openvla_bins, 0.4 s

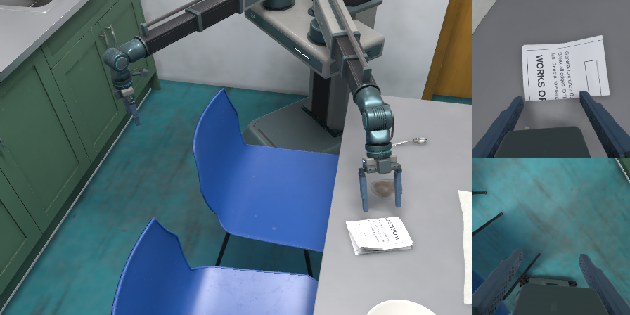R -379 -155 1631, 7 70 71, -49 -59 64, 80. L 399 129 1215, 12 97 20, -99 13 -3, 80. Camera 1756, -7 -71 -71

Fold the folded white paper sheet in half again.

128 128 128 128 128 128 255 116 119 123 110 130 128 255
